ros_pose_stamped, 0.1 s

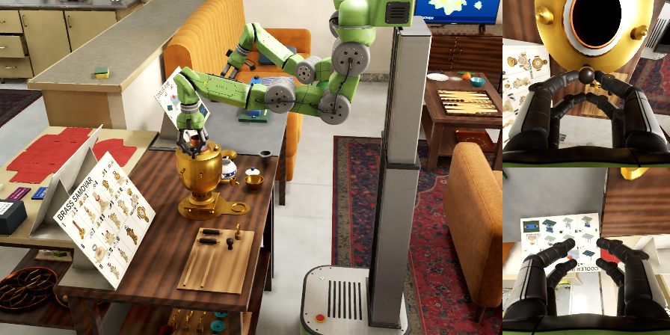R 631 -421 329, 52 -2 -85, 4 100 0, 30, tips 18 -23 147, 18 23 146, -18 23 147, -18 -23 146. L 623 190 290, 0 1 -100, -99 -14 -1, 19, tips 19 17 147, 18 -18 147, -18 -7 142, -18 7 142. Base. Camera 162 1730 1111, 14 -86 -49, -99 -15 -2
right_pose: {position: {x: 0.6306, y: -0.4212, z: 0.3294}, orientation: {x: 0.022, y: 0.962, z: -0.005, w: 0.270}}
right_gripper: {position: 0.0303}
right_thumb: {thumb_x: 0.0184, thumb_y: -0.0233, thumb_z: 0.1466}
right_index: {index_x: 0.0184, index_y: 0.0229, index_z: 0.1462}
right_middle: {middle_x: -0.0184, middle_y: 0.0232, middle_z: 0.1469}
right_ring: {ring_x: -0.0184, ring_y: -0.0233, ring_z: 0.1463}
left_pose: {position: {x: 0.6228, y: 0.1895, z: 0.2895}, orientation: {x: -0.754, y: 0.657, z: 0.000, w: 0.004}}
left_gripper: {position: 0.0188}
left_thumb: {thumb_x: 0.0190, thumb_y: 0.0172, thumb_z: 0.1469}
left_index: {index_x: 0.0184, index_y: -0.0176, index_z: 0.1466}
left_middle: {middle_x: -0.0184, middle_y: -0.0065, middle_z: 0.1422}
left_ring: {ring_x: -0.0184, ring_y: 0.0066, ring_z: 0.1424}
base: {forward: 0.0000, left: 0.0000, turn_left: 0.000}

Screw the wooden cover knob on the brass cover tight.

right_pose: {position: {x: 0.6304, y: -0.4210, z: 0.3295}, orientation: {x: 0.022, y: 0.963, z: -0.005, w: 0.270}}
right_thumb: {thumb_x: 0.0183, thumb_y: -0.0234, thumb_z: 0.1466}
right_index: {index_x: 0.0184, index_y: 0.0230, index_z: 0.1462}
right_middle: {middle_x: -0.0184, middle_y: 0.0230, middle_z: 0.1468}
right_ring: {ring_x: -0.0184, ring_y: -0.0232, ring_z: 0.1462}
left_pose: {position: {x: 0.6312, y: 0.1890, z: 0.2905}, orientation: {x: -0.580, y: 0.814, z: 0.000, w: 0.003}}
left_gripper: {position: 0.0037}
left_thumb: {thumb_x: 0.0188, thumb_y: 0.0057, thumb_z: 0.1424}
left_index: {index_x: 0.0184, index_y: -0.0015, index_z: 0.1401}
left_middle: {middle_x: -0.0184, middle_y: -0.0031, middle_z: 0.1403}
left_ring: {ring_x: -0.0184, ring_y: 0.0036, ring_z: 0.1412}
base: {forward: -0.0001, left: 0.0000, turn_left: 0.000}
